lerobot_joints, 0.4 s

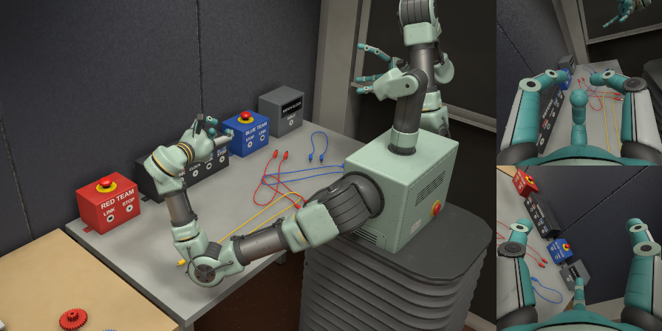R joints 161 4 106 142 26 140 38, 347 -310 387, 83 56 -7, 54 -75 37, 142, tips 0 -82 147, 71 41 147, -71 41 147. L joints 48 34 13 107 -101 110 -130, 451 217 338, 19 -98 -7, -94 -20 27, 35, tips 0 27 140, 25 -15 147, 18 10 95. Torso joints 279. Base. Camera -476 1109 1027, 58 -63 -53, -73 -68 1
{"right_j1.pos": 161.0, "right_j2.pos": 4.1, "right_j3.pos": 106.3, "right_j4.pos": 142.1, "right_j5.pos": 26.3, "right_j6.pos": 140.4, "right_j7.pos": 38.0, "right_grip.pos": 100, "right_thumb_x.pos": 0.0, "right_thumb_y.pos": -81.8, "right_thumb_z.pos": 146.7, "right_index_x.pos": 70.7, "right_index_y.pos": 40.8, "right_index_z.pos": 146.7, "right_middle_x.pos": -70.7, "right_middle_y.pos": 40.8, "right_middle_z.pos": 146.7, "left_j1.pos": 47.8, "left_j2.pos": 34.4, "left_j3.pos": 12.6, "left_j4.pos": 107.2, "left_j5.pos": -100.7, "left_j6.pos": 109.6, "left_j7.pos": -130.2, "left_grip.pos": 24, "left_thumb_x.pos": 0.0, "left_thumb_y.pos": 26.5, "left_thumb_z.pos": 139.9, "left_index_x.pos": 25.2, "left_index_y.pos": -14.6, "left_index_z.pos": 147.1, "left_middle_x.pos": 17.9, "left_middle_y.pos": 9.9, "left_middle_z.pos": 95.4, "t1.pos": 279.5, "forward.pos": 0.0, "left.pos": 0.0, "turn_left.pos": 0.0}

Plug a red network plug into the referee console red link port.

{"right_j1.pos": 161.0, "right_j2.pos": 4.1, "right_j3.pos": 106.4, "right_j4.pos": 142.1, "right_j5.pos": 26.3, "right_j6.pos": 140.3, "right_j7.pos": 37.9, "right_grip.pos": 100, "right_thumb_x.pos": 0.0, "right_thumb_y.pos": -81.8, "right_thumb_z.pos": 146.7, "right_index_x.pos": 70.7, "right_index_y.pos": 40.8, "right_index_z.pos": 146.8, "right_middle_x.pos": -70.7, "right_middle_y.pos": 40.8, "right_middle_z.pos": 146.8, "left_j1.pos": 52.3, "left_j2.pos": 30.6, "left_j3.pos": 2.0, "left_j4.pos": 105.1, "left_j5.pos": -103.0, "left_j6.pos": 104.3, "left_j7.pos": -121.0, "left_grip.pos": 25, "left_thumb_x.pos": 0.0, "left_thumb_y.pos": 26.6, "left_thumb_z.pos": 139.9, "left_index_x.pos": 25.3, "left_index_y.pos": -14.8, "left_index_z.pos": 147.4, "left_middle_x.pos": 17.9, "left_middle_y.pos": 10.3, "left_middle_z.pos": 96.0, "t1.pos": 279.9, "forward.pos": 0.0, "left.pos": -0.1, "turn_left.pos": 0.0}
